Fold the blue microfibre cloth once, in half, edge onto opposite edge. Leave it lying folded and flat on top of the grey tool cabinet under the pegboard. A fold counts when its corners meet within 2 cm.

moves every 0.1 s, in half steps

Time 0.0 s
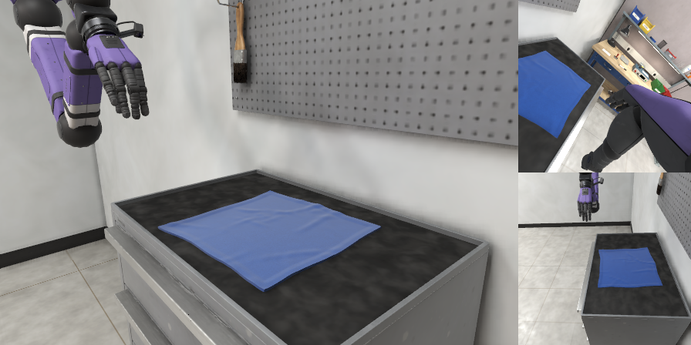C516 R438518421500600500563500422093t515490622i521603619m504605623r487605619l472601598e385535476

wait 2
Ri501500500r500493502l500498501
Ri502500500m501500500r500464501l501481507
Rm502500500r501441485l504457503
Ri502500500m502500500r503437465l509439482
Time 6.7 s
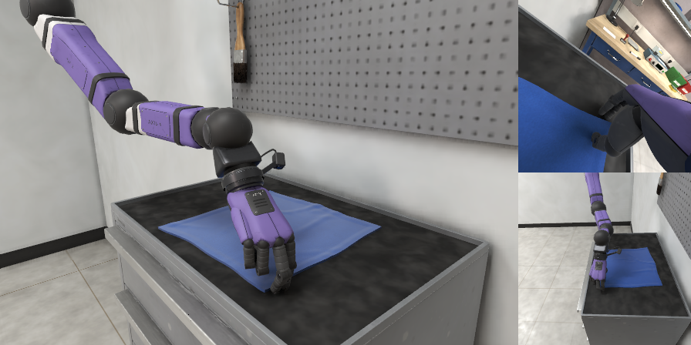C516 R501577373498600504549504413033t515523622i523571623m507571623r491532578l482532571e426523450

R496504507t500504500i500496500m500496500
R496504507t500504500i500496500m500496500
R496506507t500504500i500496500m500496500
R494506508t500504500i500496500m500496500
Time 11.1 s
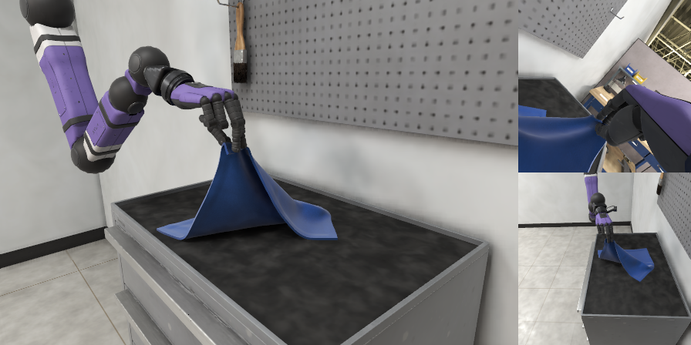C516 R486533406535590474573456448002t516540622i523558622m507555625r492528564l483531556e394550470

R459544503503488500500
R442566506501486501500
R432570521504490504500
R430558537506496506500
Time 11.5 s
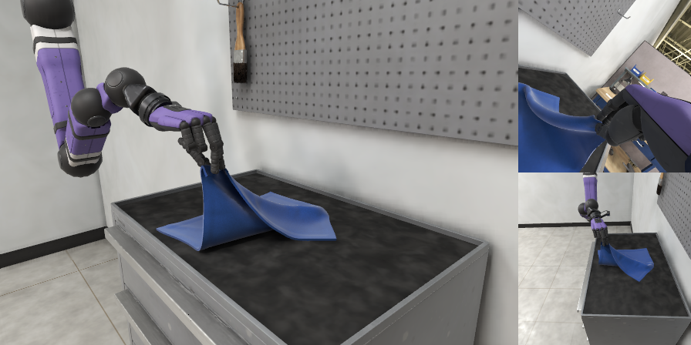C516 R475544408536590477578457453002t516540622i523558622m507555625r492528564l483531556e384553472

R433554545507500507500
R438558548507500507500
R451552542506500506500
R464542532
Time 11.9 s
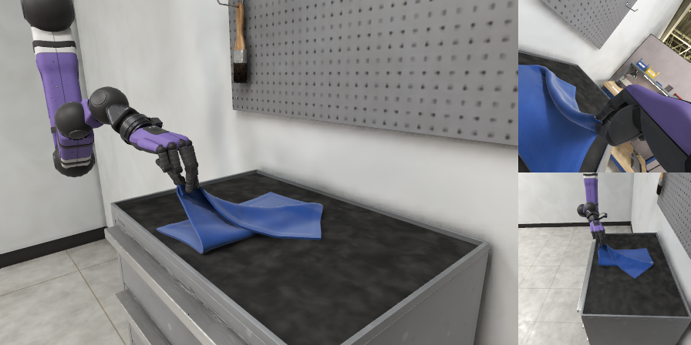C516 R462555418532593481579463452002t516540622i523558622m507555625r492528564l483531556e374556485

R480522517500500503500
hold
hold
hold
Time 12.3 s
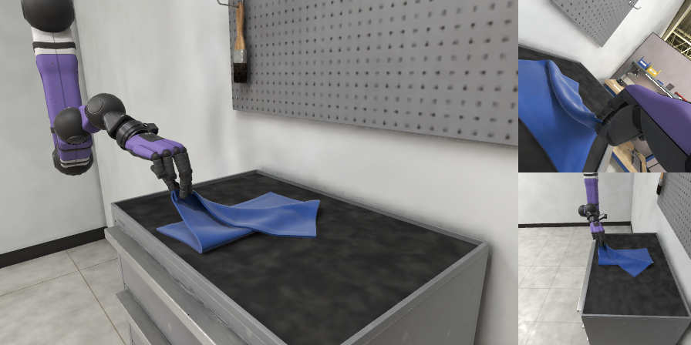C516 R459558420531593481580464452002t516540622i523558622m507555625r492528564l483531556e371556489

R487516507
R474530511
R466544513
R472546508
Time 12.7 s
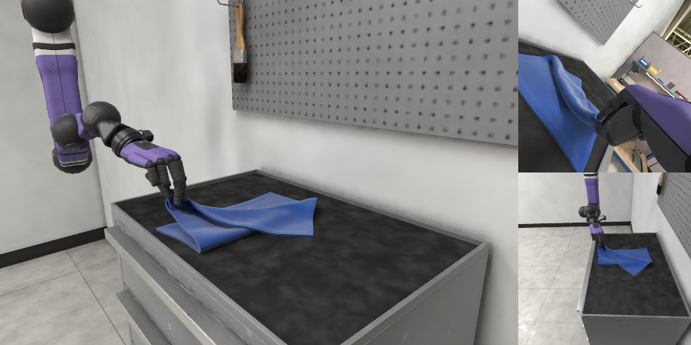C516 R455564421531593481580464452002t516540622i523558622m507555625r492528564l483531556e368556496

R479544507
R487538504
R494528503500500500500
R497518503
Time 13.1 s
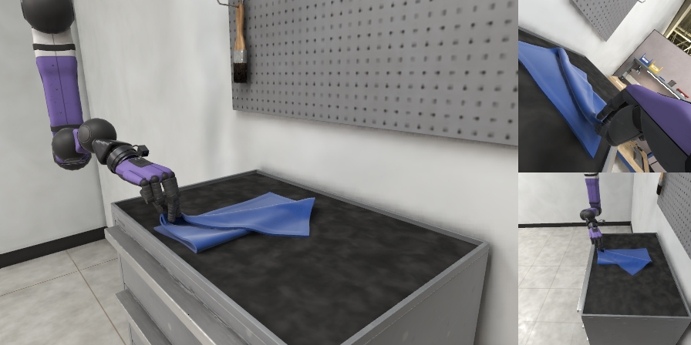C516 R451572422531593481580464452002t516540622i523558622m507555625r492528564l483531556e364556502

R499508501
hold
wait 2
R500500500t500510496i499498500m499492496r500501500l500500502
Rt499498498i500506501m500504498r500500503l501499505
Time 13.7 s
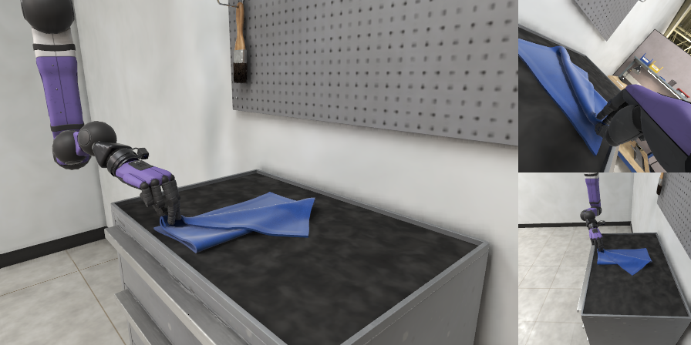C516 R451573423531593481580464452002t516540622i523558622m507555625r492529564l483531556e364556503

Rt499485499i500514501m500516498r499502510l500499509
Rt499480500i500515501m500519499r499501508l499501512
Rt499480500i500514500m499518499l499502510
Rt499490501m499509500r500501503
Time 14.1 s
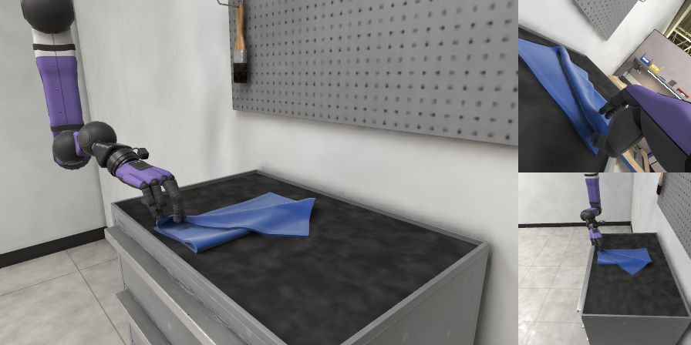C516 R451573423531593481580464452039t515521622i523575624m506575623r491530574l481531568e364556503

Ri500503499m500503500r500501503
Rr500501503l501501502
Ri500499500
Rr500500501
R500498500
R500496500
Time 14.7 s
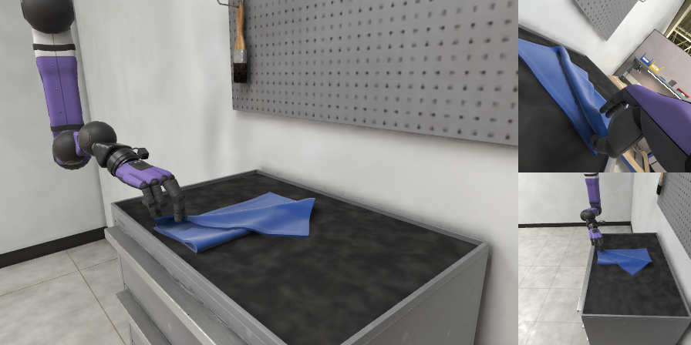C516 R451573423531593481580464452042t514519622i523576623m507576623r492531578l482532570e364556503

R500492500
R500488500
R501480499
R501474499
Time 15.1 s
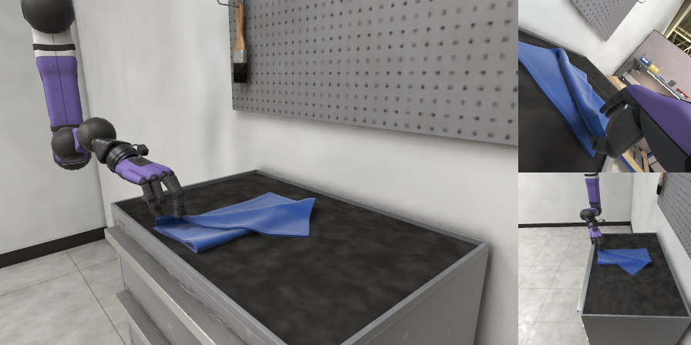C516 R451571423531593481580464452042t514519622i523576623m507576623r492531578l482532570e365556502

R511464497503500503500
R530454496507500510500
R555452491507500513500
R578462486508500514500
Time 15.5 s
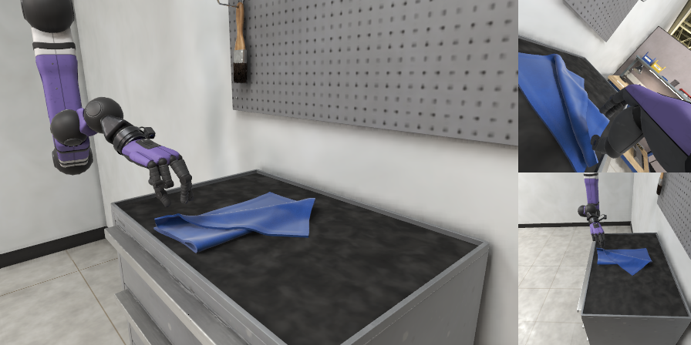C516 R455562422527595484581468451042t514519622i523576623m507576623r492531578l482532570e372556489

R582478490507500510500
R572486489504502504500
R558500497501504501500
R555500494500504500500
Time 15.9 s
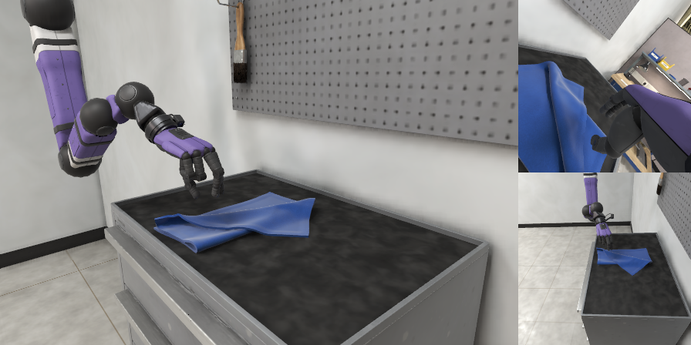C516 R473558420521597487582475449042t514519622i523576623m507576623r492531578l482532570e382554478

R547502497500506500500
R540500492499508499500
R531504495497508500500
R533504494497508500500
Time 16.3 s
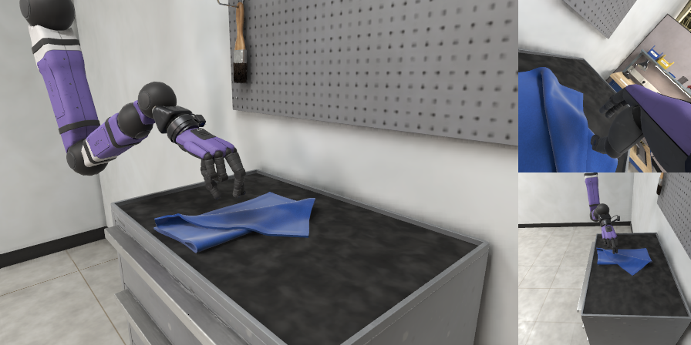C516 R482558419521597487580476445042t514519622i523576623m507576623r492531578l482532570e387554481

R537506492499508501500
R551508490499510501500
R567508489497514500500
R578512489500516503500
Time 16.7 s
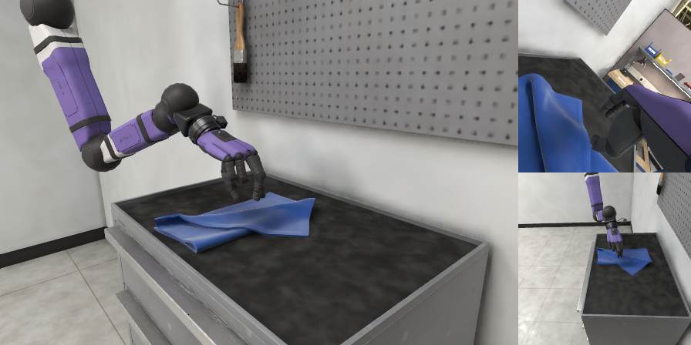C516 R493559418519597485575476439042t514519622i523576623m507576623r492531578l482532570e398551480

R582516490504518507500
R579520487510520510500
R570522489514520514500
R554524490518518519500
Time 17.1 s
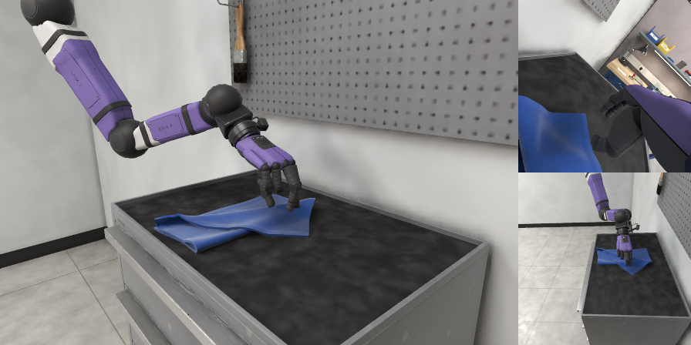C516 R509564416510599490568486428042t514519622i523576623m507576623r492531578l482532570e418541476

R545524492519516517500
R533524494517514514500
R520520495514512512500
R510510499508508506500
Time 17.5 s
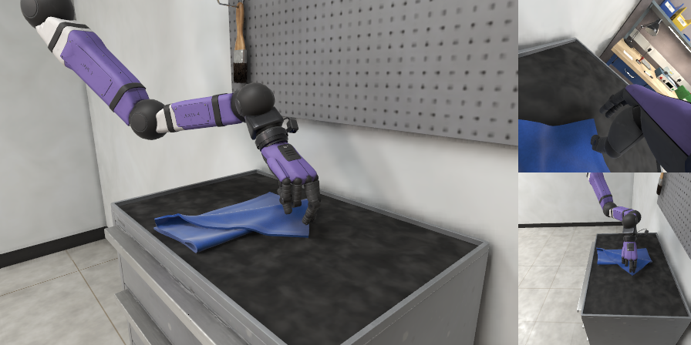C516 R516569415499600502560503420042t514519622i523576623m507576623r492531578l482532570e432529473

R504504499
hold
hold
R500500500
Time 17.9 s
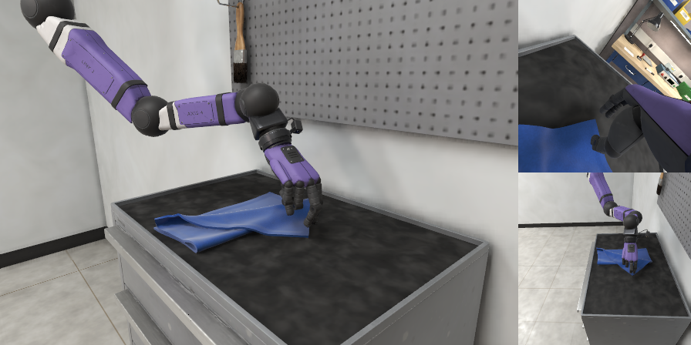C516 R517569415498600503559504419042t514519622i523576623m507576623r492531578l482532570e433528472

R500516500
R503530500
R503534500
R503528500
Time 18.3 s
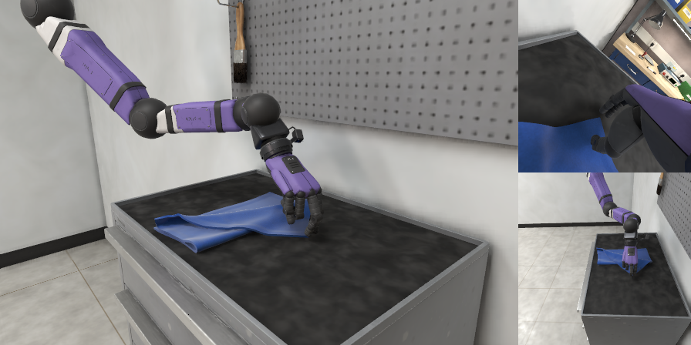C516 R518575415498600503559504420042t514519622i523576623m507576623r492531578l482532570e431529472

R500520500500500500500
R499514501
R500508500
Rt501501499
hold
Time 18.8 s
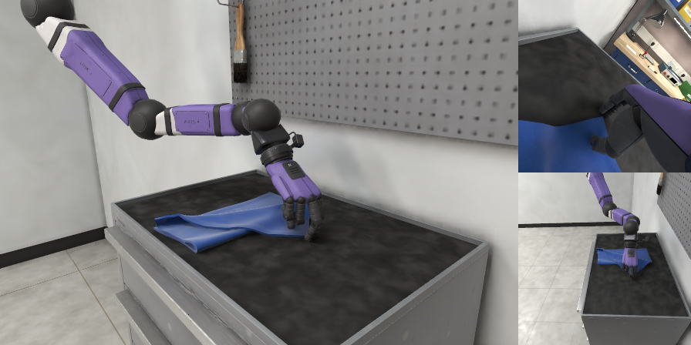C516 R518577415498600503559504419041t515519622i523576623m507575623r492531578l482532570e431530472

Rm500501500
hold
Ri500498500m499500500
R497504503t500504500i500494500m500496500
R496504504
R496502507i500494500
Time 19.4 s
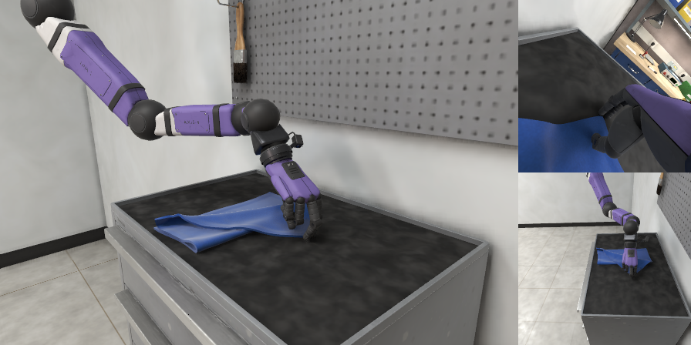C516 R517577415498600503559504419034t515522622i523570623m506572622r492531578l482532570e430530472

R496502507t500504501i500494500m500496501
R496504507i500494500m500496501
R494504506t500503500i500494499m500496500
R493504507t500505500i500494499m500494500
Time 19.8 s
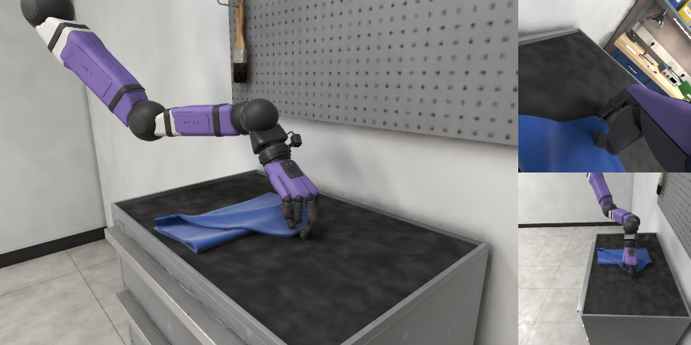C516 R517577416498600503559504419024t515526622i523563623m506568623r492531578l482532570e430531473

R493504507t500505500i500495499m500494500
R496504507i500498500m500495500
R496504507t500504500i500499500m500494500
R494504506t500504500i500499500m500494500
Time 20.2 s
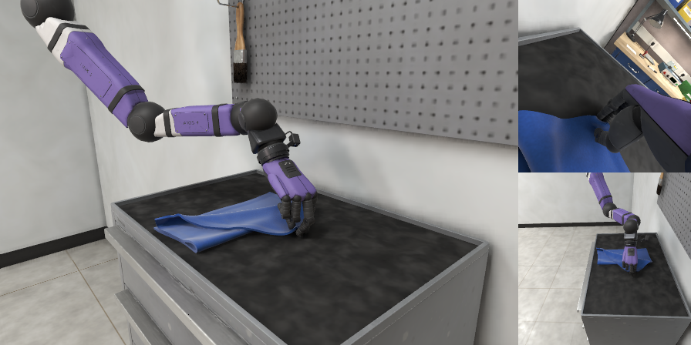C516 R516577418498600503559504419014t514532622i523560622m506561623r492531578l482532570e429532474

R494504506t501504501i500497500m500494500
R494504506t500504501m500494500
R494504508t500504500i500496499m500494500
Rt500505500i500496499m500494500
